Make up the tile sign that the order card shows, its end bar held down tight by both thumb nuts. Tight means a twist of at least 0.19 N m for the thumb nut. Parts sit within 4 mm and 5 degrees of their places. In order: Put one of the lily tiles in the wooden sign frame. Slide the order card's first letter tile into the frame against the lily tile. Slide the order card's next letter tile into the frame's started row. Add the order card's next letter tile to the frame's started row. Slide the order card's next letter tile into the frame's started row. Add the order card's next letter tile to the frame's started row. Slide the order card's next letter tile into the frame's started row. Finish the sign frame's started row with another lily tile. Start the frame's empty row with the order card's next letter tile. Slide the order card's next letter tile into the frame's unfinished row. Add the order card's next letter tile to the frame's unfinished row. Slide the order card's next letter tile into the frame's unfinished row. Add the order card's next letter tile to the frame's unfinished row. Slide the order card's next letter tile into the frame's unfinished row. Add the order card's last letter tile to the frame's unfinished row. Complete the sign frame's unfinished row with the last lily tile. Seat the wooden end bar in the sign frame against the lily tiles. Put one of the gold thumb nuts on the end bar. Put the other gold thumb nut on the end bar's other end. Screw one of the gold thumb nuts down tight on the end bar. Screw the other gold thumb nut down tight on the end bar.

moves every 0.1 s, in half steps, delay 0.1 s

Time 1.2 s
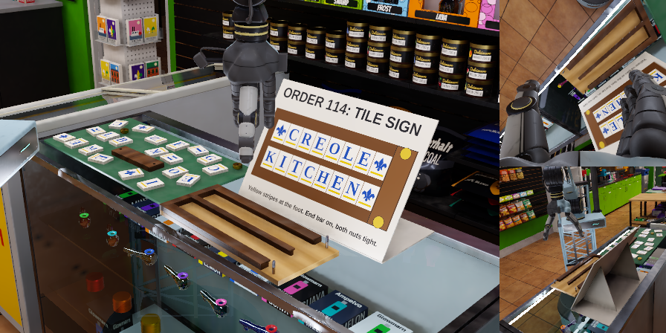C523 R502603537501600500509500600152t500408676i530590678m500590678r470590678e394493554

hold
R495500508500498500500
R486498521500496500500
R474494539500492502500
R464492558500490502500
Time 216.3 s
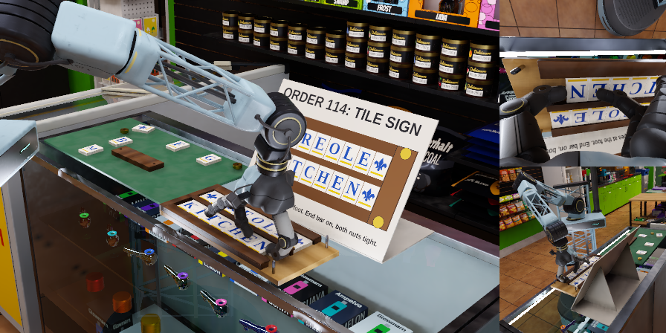C523 R507662539489598513436483575048t500462658i530624657m500533661r470624657e415544496

R494454515500496500500e487474509
R484452535500492500500e489468513
R474456552500486500500e490466517
R466464575498478500500e493466523
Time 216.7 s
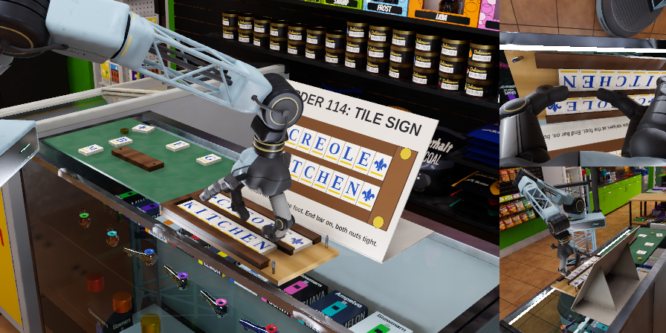C523 R505653543488598513433483572044t500465658i530624657m500533661r470624657e413540497

R455474596498470500500e499470528
R448484611498464500500e507472533
R443492621500462500500e512476536
R440498626500460498500e518480540
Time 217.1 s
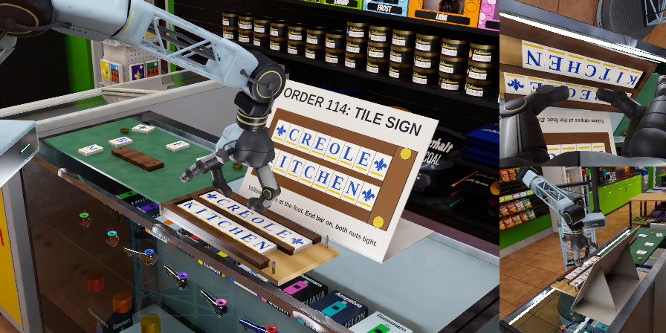C523 R495648563487599509419485556044t500465658i530624657m500533661r470624657e412533503

R440502628500460498500e524486543
R438500628500460500500e529488547
R438498626500460500500e533492552
R440498628500458500500e534494556
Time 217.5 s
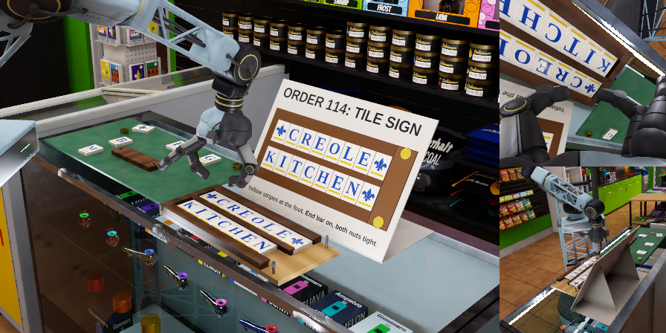C523 R482648592487599504405486528044t500465658i530624657m500533661r470624657e419529515

R438500628500458498500e538498558
R440500628500460498500
R438500626502460498500
R440500626502460500500
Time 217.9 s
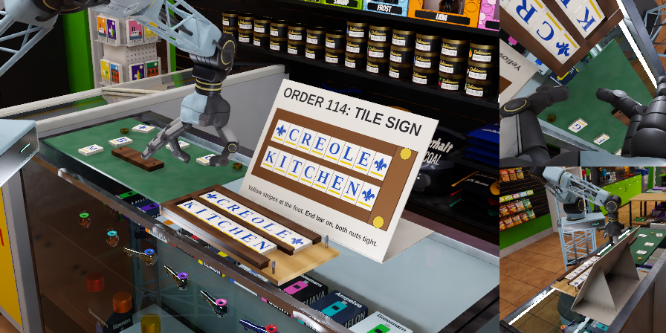C523 R471648615488599500401488504044t500465658i530624657m500533661r470624657e424528524

R440500626502460498500
R440500628502460498500e543514585
R438500628500460498500e543518589
R438500626500460498500
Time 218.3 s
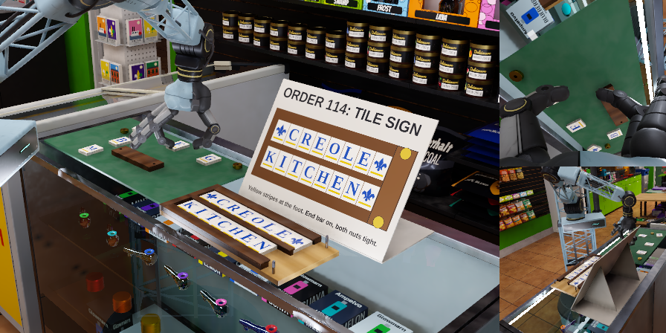C523 R459648640489599497404489475044t500465658i530624657m500533661r470624657e433529541

R440498628502458498500
R438498628502460498500
R440500626502460498500e531526606
R438500626502460498500
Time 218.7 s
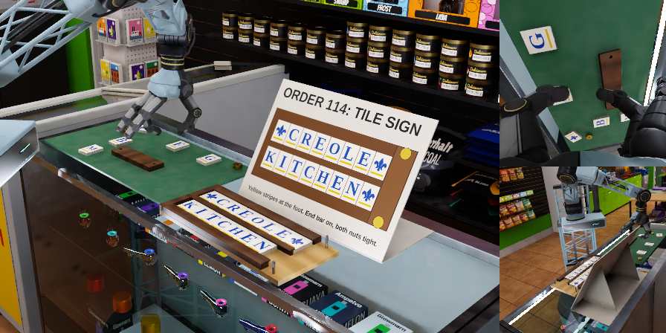C523 R447648666492599494414490449044t500465658i530624657m500533661r470624657e440533562

R440500626502460498500
R440500626502460498500
R440504626504460498500e508538615
R443512617504462498500e507542607
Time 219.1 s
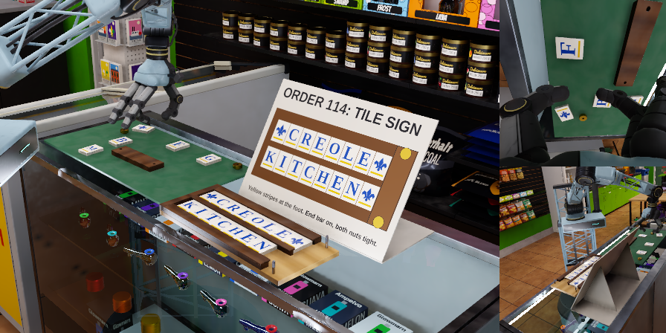C523 R435649692494600493432491427044t500465658i530624657m500533661r470624657e444538585

R448520605504466498500
R457528586502472498500
R467532567502478500500
R479530546502486500500
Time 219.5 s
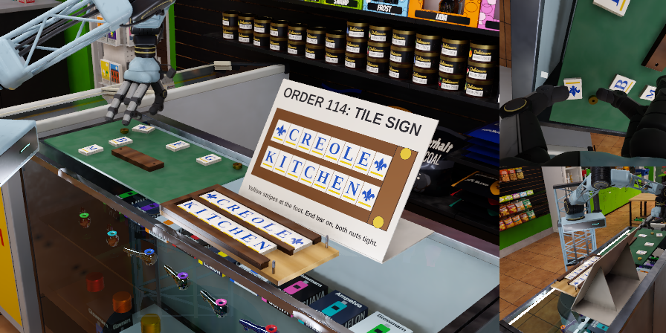C523 R425653712497600493451492413044t500465658i530624657m500533661r470624657e445546607

R487526527502492500500
R495516513502496498500
R497506506
hold
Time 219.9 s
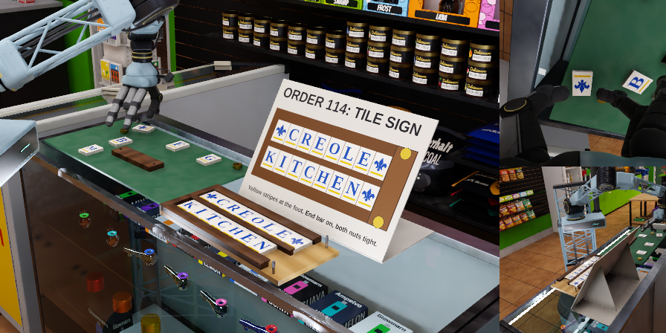C523 R422658718497600493456492411044t500465658i530624657m500533661r470624657e444551614

hold
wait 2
R498518498
R496534500e510524505
R496538500e510526505
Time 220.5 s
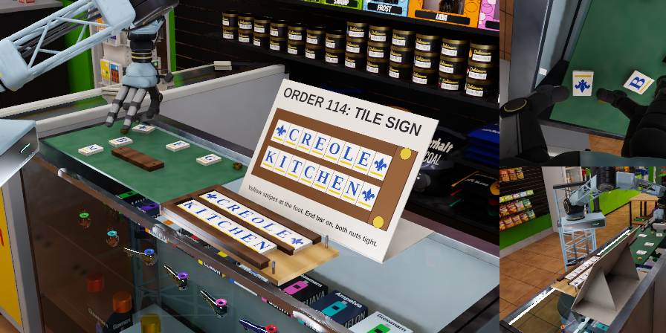C523 R422659718497600494456493411044t500465658i530624657m500533661r470624657e444551615

R500524500e506516503
R500510498e502504500
Re500500498
hold
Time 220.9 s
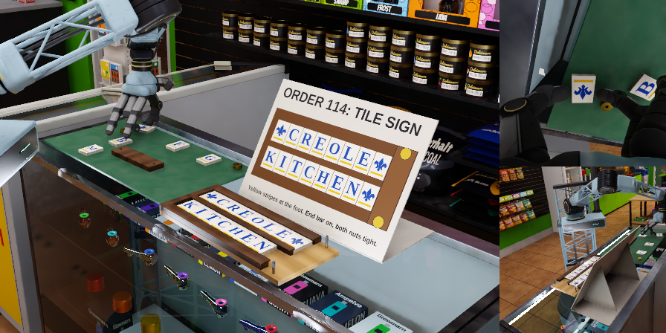C523 R422664718497600493456493411044t500465658i530624657m500533661r470624657e446555616

Rt500504500m500498499
Rt500507500m500494499
hold
Rm500495500
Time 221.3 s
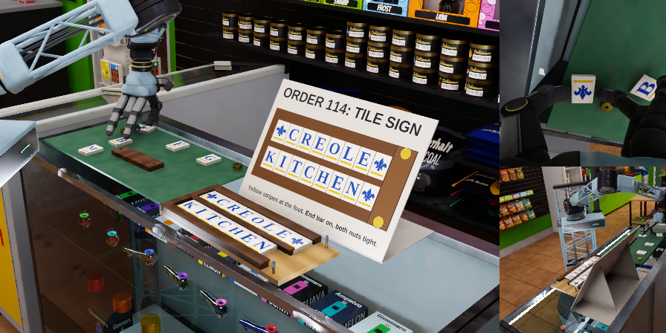C523 R422664718497600494456493411040t500468658i530624657m500531660r470624657e446555616

Rt500503500m500495500
Rt500499500m500500501
Rt500499499i500498502m500498499r500498502
Ri500495504m500497498r500494505
Rt500501499i500494505m500496498r500493506
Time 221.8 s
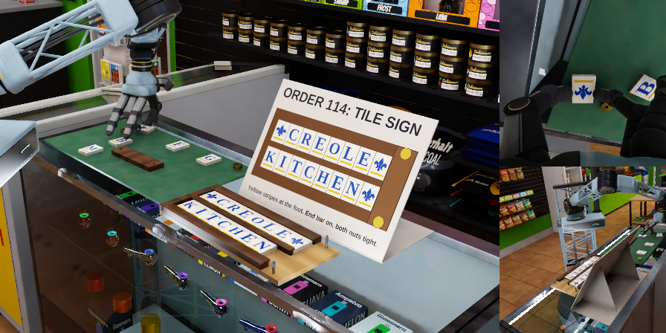C523 R422664718497600494456493411033t500471658i530624658m500527660r470624658e446555616

Ri500493506r500492506
Ri500494505r500492506
Ri500493505r500492506
Ri500492505r500493505
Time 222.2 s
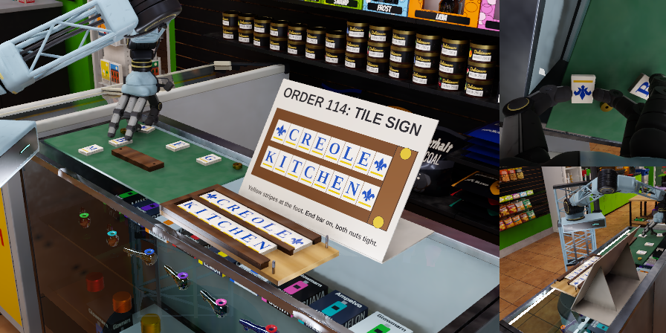C523 R422664718497600494456493411032t500471657i530616664m500526659r470614665e446555616

Ri500493504
R500492500t500503499i500494504m500495499r500496503
R500478500i500494504r500495503
R503464494i500494504r500494503
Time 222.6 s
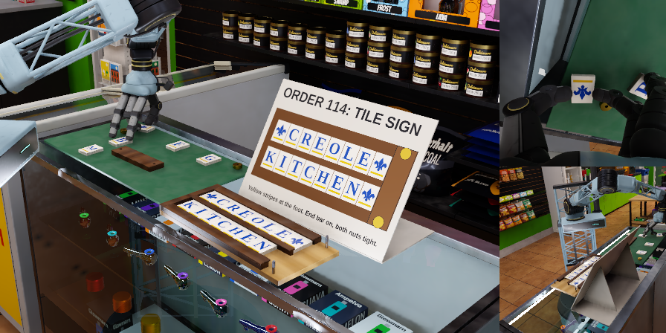C523 R422663718497600493455493411032t500471657i530609668m500526660r470608670e445554616

R508454485502502500500t500504499i500493504m500495498
R518452466500508500500i500492504r500495502
R526454444500514500500i500493504r500495502
R539460422500520500500e505462416
